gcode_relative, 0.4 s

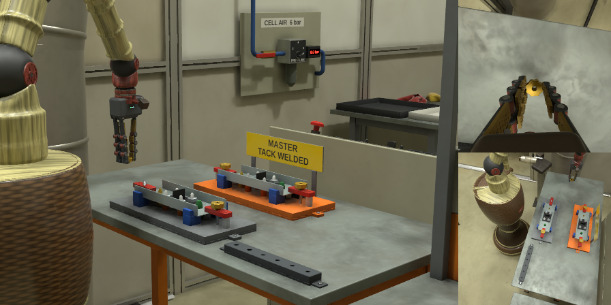R 467 474 70, 0 0 -100, 91 40 0, 29. Base. Camera -264 -1592 530, 45 87 -20, 89 -46 0

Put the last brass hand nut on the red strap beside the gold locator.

G91 G1 X0.3 Y0.7 Z3.9 A0.0 B0.0 C0.0 S20.6
